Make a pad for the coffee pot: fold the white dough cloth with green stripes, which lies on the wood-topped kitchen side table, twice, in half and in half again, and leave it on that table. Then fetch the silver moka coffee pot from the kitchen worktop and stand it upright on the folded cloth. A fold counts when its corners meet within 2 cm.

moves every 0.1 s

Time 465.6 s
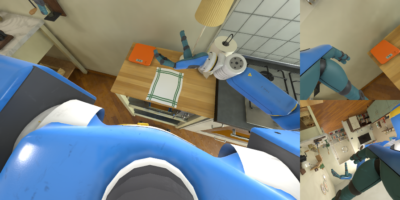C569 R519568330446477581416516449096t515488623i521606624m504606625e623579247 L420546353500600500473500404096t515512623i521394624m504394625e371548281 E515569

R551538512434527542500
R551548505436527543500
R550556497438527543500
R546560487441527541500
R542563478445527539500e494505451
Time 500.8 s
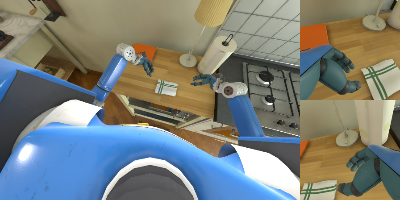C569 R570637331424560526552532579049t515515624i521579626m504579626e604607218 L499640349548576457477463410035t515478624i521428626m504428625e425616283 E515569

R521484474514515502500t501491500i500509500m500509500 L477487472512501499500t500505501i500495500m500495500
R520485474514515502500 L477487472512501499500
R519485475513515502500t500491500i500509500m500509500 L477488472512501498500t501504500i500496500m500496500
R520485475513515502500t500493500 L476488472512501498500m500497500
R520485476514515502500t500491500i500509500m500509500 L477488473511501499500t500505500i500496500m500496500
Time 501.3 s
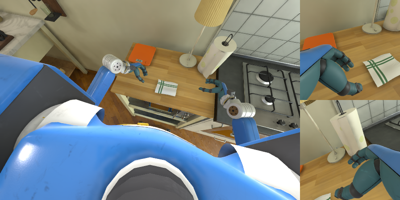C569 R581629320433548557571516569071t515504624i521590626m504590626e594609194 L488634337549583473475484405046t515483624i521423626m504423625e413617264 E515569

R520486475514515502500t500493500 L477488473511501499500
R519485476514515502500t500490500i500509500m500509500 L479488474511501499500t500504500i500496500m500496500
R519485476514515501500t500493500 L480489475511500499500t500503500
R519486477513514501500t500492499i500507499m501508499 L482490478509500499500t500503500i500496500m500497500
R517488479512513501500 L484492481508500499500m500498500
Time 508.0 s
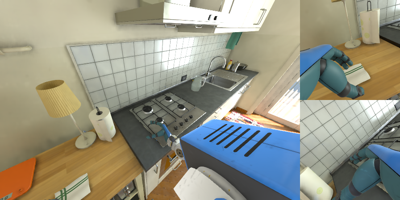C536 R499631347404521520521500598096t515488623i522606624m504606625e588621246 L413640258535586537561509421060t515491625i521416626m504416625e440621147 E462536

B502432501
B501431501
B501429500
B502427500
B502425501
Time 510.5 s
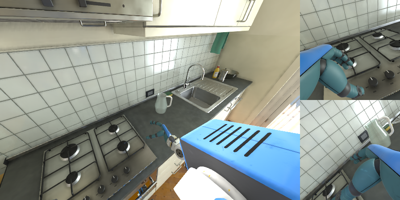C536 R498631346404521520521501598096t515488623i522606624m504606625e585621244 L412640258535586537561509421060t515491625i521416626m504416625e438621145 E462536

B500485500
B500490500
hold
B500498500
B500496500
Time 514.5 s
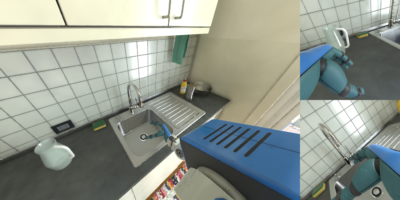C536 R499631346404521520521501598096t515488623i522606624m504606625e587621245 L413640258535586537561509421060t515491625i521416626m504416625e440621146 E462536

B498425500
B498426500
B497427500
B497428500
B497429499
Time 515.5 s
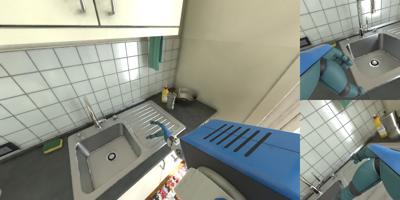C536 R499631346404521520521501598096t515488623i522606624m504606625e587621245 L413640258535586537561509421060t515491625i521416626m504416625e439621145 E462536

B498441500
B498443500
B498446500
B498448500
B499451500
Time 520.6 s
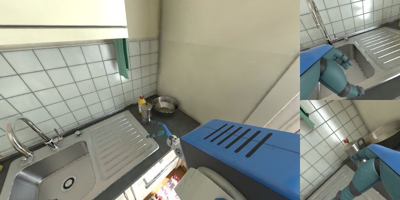C536 R500633350405521524525501597096t515488623i522606624m504606625e584623245 L413640258535586537561509421060t515491625i521416626m504416625e439621146 E462536

R512519535500514500500
R513522539500516500500
R514523541500517500500
R514523541500517500500
R514522540500517499500
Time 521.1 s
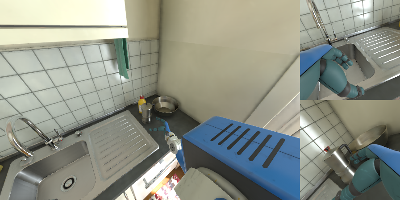C536 R507643370414520548549500587096t515488623i522606624m504606625e562633247 L413640258535586537561509421060t515491625i521416626m504416625e440621146 E462536

R512520536500515499500
R511517531500513500500e461508516
R509513525500511500500e471505515
R507510519500509500500e477503513
R504505511e485502507
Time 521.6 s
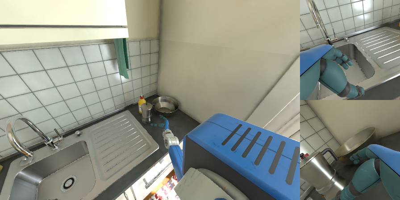C536 R512652385426521564566500575096t515488623i521606624m504606625e545637255 L413640258535586537561509421060t515491625i521416626m504416625e440621145 E462536

Re493501503
hold
hold
hold
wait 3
R500499500
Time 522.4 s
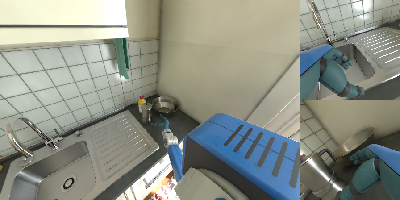C536 R512652386427521565567500574096t515488623i521606624m504606625e543637255 L413640258535586537561509421060t515491625i521416626m504416625e440621146 E462536

R493501506
R486503513e489501514
R478505520e484501521
R476506523e482500524
R474506524e479499526
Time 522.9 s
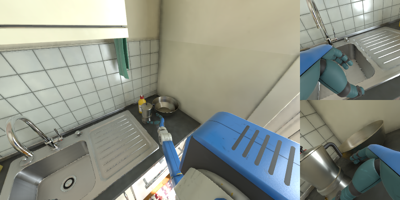C536 R503655394427520565567500575096t515488623i521606624m504606625e537638263 L413640258535586537561509421060t515491625i521416626m504416625e440621145 E462536

R474506524500501500500e478497526
R476506522
R479505519
R484503515
R488502511
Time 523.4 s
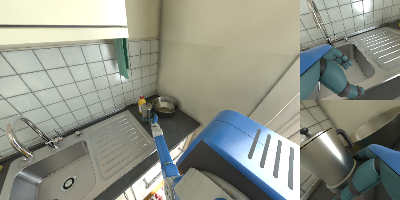C536 R493658404427520566567500574096t515488623i522606624m504606625e527636274 L413640258535586537561509421060t515491625i521416626m504416625e440621145 E462536

hold
R499499501
hold
Rt500509501i500492501m500495500
Ri500491501
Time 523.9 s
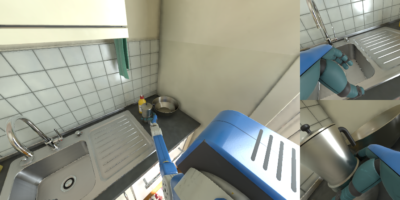C536 R492658405428521566567500574096t515492624i521601625m504604625e525635276 L413640258535586537561509421060t515491625i521416626m504416625e440621145 E462536

Rt500508501m500495500
Rt500500501i500495500m500495500
Ri500494500m500495500
Rt500499500i500494500m500495500
R501499500t500501500i500494500m500495500
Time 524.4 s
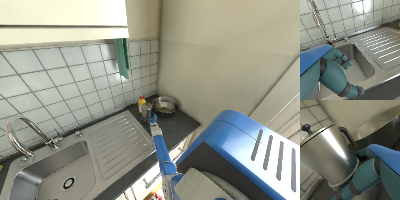C536 R492658405428521566567500574087t515493624i521592625m504597625e525635276 L413640258535586537561509421060t515491625i521416626m504416625e440621146 E462536

Rt501500500i500499500m500495500
Rt500499500m500495500
Rm500495500
Rm500495500
Rm500495500
Rt500509502i500494500m500498500
Rt501525503i499484500m500493499
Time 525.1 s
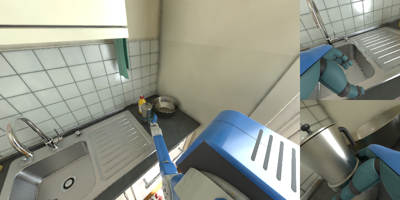C536 R492658405428521566567500574084t515491624i521591625m504590625e525635276 L413640258535586537561509421060t515491625i521416626m504416625e440621145 E462536

Rt501540502i499476499m500488499
Rt502540500i499474498m500486498
Rt502537499i500472497m500483498
hold
Ri500472497
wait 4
R502498500
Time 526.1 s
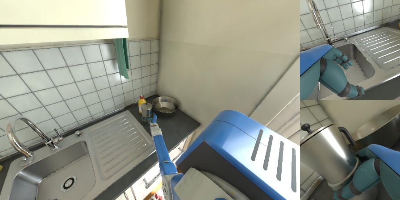C536 R492659405428521566567500574073t515501625i520588625m505589625e525635276 L413640258535586537561509421060t515491625i521416626m504416625e440621145 E462536

hold
hold
hold
R501486499
R501474497500499500500e511503496
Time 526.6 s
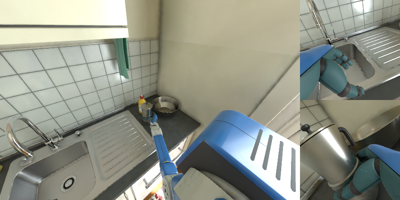C536 R492656405428521566567500574073t514501625i520588625m505589625e526635276 L413640258535586537561509421060t515491625i521416626m504416625e440621145 E462536

R500463490501497500500e529505493
R500461479501493500500e545505491
R499466467501488500500e560502489
R498474458500483500500e570497490
R497483453500481500500e571492491
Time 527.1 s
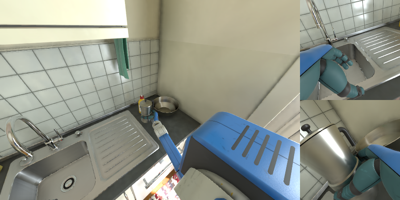C536 R490642391417521552553500585073t514501625i520588625m504589625e548637271 L413640258535586537561509421060t515491625i521416626m504416625e440621145 E462536

R496484451500480500500e569487493
R495485451500480500500e566481497
R495484451500480501500
R495484451500480501500
R496484451501480500500
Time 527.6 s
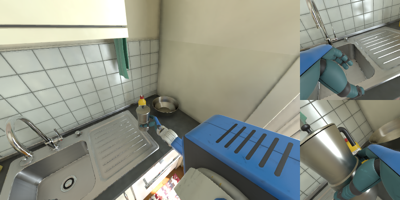C536 R487636366405521522523501597073t514501625i520588625m504589625e579627269 L413640258535586537561509421060t515491625i521416626m504416625e440621145 E462536

R496484452501480500500
R496484453501481500500
R495484456500482500500t503534499m499483498
R496485461500484501500
R497488469500487501500
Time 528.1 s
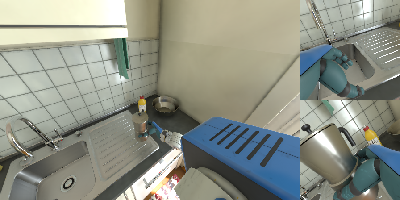C536 R484630344402521493493501600073t514500625i520588625m504589625e598611275 L413640258535586537561509421060t515491625i521416626m504416625e439621145 E462536

R498491476501490500500
R498494486
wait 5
R500497498
hold
Rt501534499i502473497m500484498
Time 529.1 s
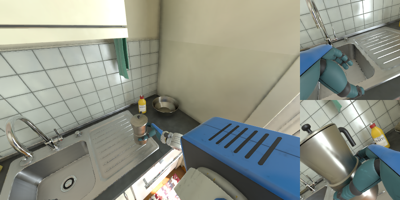C536 R484628339403521487487500599073t515500625i520588625m504589626e602606277 L413640258535586537561509421060t515491625i521416626m504416625e439621145 E462536

hold
hold
B500501500
B500504500
B500508500
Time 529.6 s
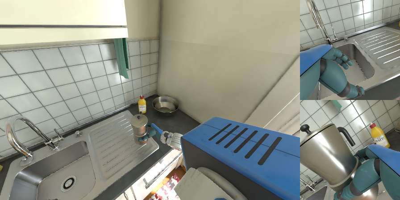C536 R484628339403521487487500599073t513500625i521588625m504589626e601606277 L412640258535586537561509421060t515491625i521416626m504416625e439621145 E462536

B500512500
B500517500
B501522500
B501525500
R497497497 B501529499
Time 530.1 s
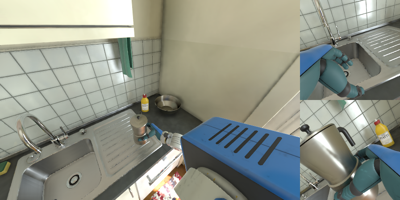C536 R483628338403521487487500599073t513500625i521588625m504589626e601607276 L412640257535586537561509421060t515491625i521416626m504416625e438621144 E462536

B500533499
B501537500
Rt503534499 B501540500
B501544500
B500547499
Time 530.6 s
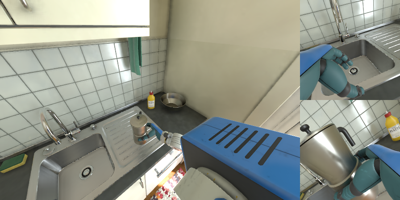C536 R483628339403521487487500599073t513500625i521587625m504589626e601607276 L412640257535586537561509421060t515491625i521416626m504416625e438621144 E462536

B501551499
B501554500
B501557500
B501560499
B502562499
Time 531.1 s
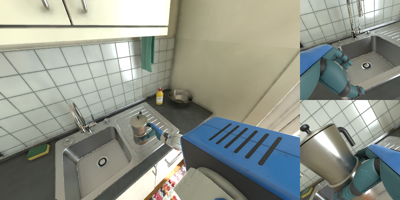C536 R483628339403521487487500599073t514500625i521587625m504589626e601607276 L412640257535586537561509421060t515491625i521416626m504416625e439621145 E462536

Rt504534499 B502565500
B501567500
B501569499
B501570499
B502573499
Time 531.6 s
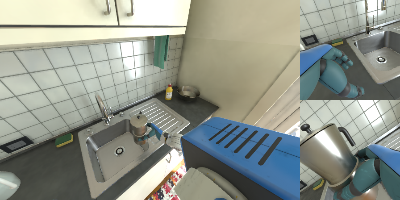C536 R483628339403521487487500599073t515500625i521587625m504589626e601607277 L412640258535586537561509421060t515491625i521416626m504416625e439621145 E462536

B502574500
B502575500
B501575499
B501576499
B501576499
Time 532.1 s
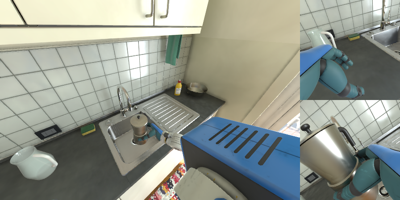C536 R484628339403521487487500599073t515500625i521587625m504589626e602607277 L413640258535586537561509421060t515491625i521416626m504416625e440621145 E462536

B502578499
B502578499
B501576500
B501576500
B502575499
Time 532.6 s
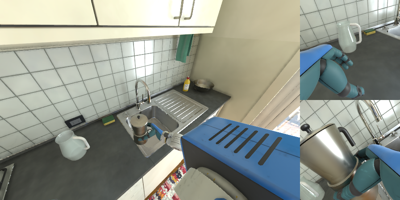C536 R484628339403521487487500599073t515500625i521587625m504589626e602607277 L413640258535586537561509421060t515491625i521416626m504416625e440621145 E462536

B502573499
B501572500
B501571500
B502570499
B502568499
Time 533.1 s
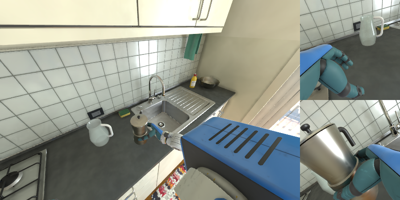C536 R484628339403521487487500599073t515500625i521587625m504589626e602607277 L413640258535586537561509421060t515491625i521416626m504416625e439621145 E462536

B501566499
B501563500
B501560500
B501558499
B501554499
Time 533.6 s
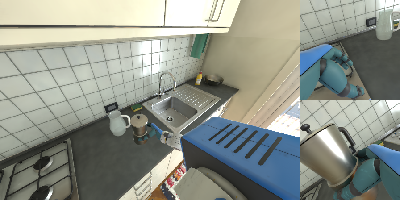C536 R484628339403521487487500599073t515500625i521587625m504589626e603607278 L413640258535586537561509421060t515491625i521416626m504416625e440621146 E462536

B501552500
B501548500
B501545499
B501541499
B501538500
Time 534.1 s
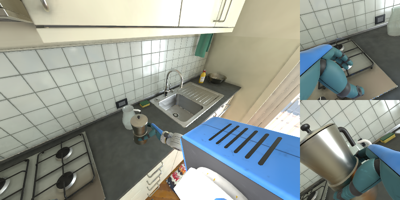C536 R484628339403521487487500599073t515500625i521587625m504589626e603607278 L413640258535586537561509421060t515491625i521416626m504416625e440621146 E462536

B501534500
B501530500
B500526500
B500521500
B500517500
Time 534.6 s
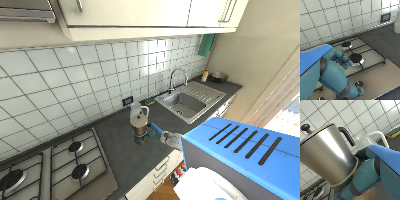C536 R484628339403521487487500599073t515500625i521587625m504589626e603607278 L413640258535586537561509421060t515491625i521416626m504416625e441621146 E462536

B500513500
B500509500
B500505500
hold
hold
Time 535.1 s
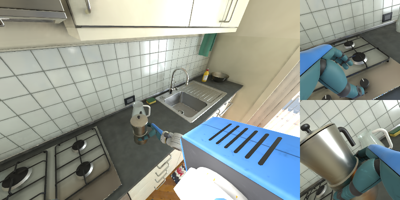C536 R484628339403521487487500599073t515500625i521587625m504589626e603607278 L413640258535586537561509421060t515491625i521416626m504416625e440621146 E462536

hold
B500503500
B501512500
B502526501
B502539501
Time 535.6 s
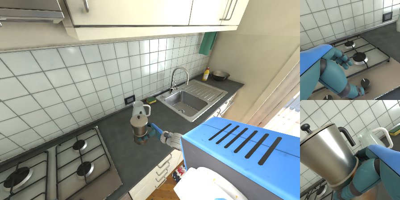C536 R482628338403520487487501599073t515500625i521587625m504589626e598607275 L411639257534587536561509421060t515491625i521416626m504416625e436621143 E462536

B502549501
B503557501
B504562502
B504563502
B503561502
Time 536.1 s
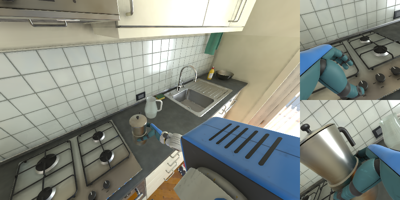C536 R483628338403521487487500599073t515500625i521587625m504589626e602607277 L412641257535586537561509421060t515491625i521416626m504416625e439621145 E462536

B503557502
B503550501
B502540501
B501528501
Rt502533499m499485498 B501516501
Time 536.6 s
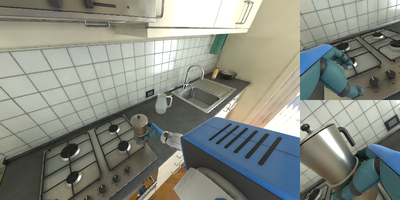C536 R485628340403522487487500599073t515500625i521587625m504589626e605607279 L414641259535586537561509421060t515491625i521416626m504416625e442621147 E462536

B501506500
B500505500
B500510500
B500517500
B500523500
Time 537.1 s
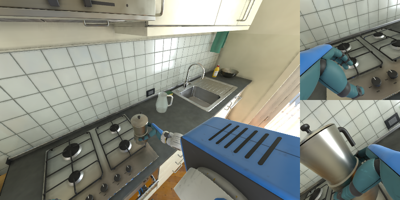C536 R483629338403520487487501599073t514500625i521587625m504589626e599606275 L412640257534587536561509421060t515491625i521416626m504416625e437621143 E462536

B500529500
B500534500
B499539500
B499543500
B500547500
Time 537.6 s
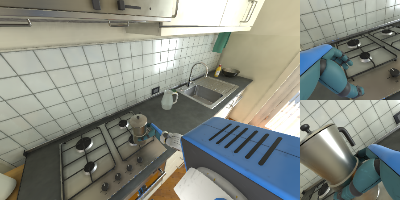C536 R483628338403521487487500599073t514500625i521587625m504588626e601607276 L412640257535586537561509421060t515491625i521416626m504416625e439621144 E462536

B500552500
B500555500
B500559500
B500563500
B499566500
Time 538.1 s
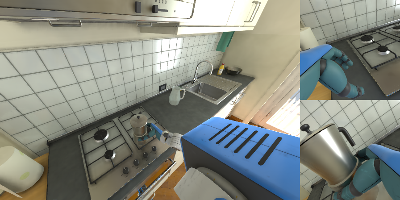C536 R483628338403521487487500599073t514500625i521587625m504589626e601607276 L412640257535586537561509421060t515491625i521416626m504416625e438621144 E462536

B499569500
B499571500
B500573500
B500573500
B500575500
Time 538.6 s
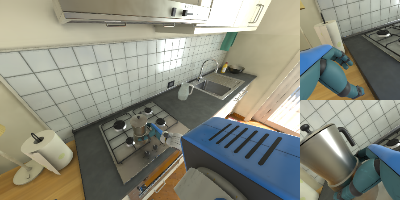C536 R483628339403521487487500599073t514500625i521587625m504588626e601607277 L412640258535586537561509421060t515491625i521416626m504416625e439621145 E462536

B499576500
B499575500
B499575500
B500574500
B500571500
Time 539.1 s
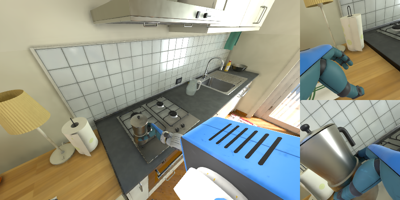C536 R484628339403521487487500599073t514500625i521587625m504588626e602607277 L413640258535586537561509421060t515491625i521416626m504416625e440621146 E462536

B500570500
B499568500
B499565501
B500562501
B500559500
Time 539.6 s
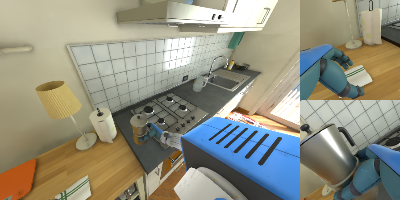C536 R484628339403521487487500599073t514500625i521587625m504588626e602607278 L413640258535586537561509421060t515491625i521416626m504416625e440621146 E462536

B500555500
B499551500
B500546500
B500540500
B500536500
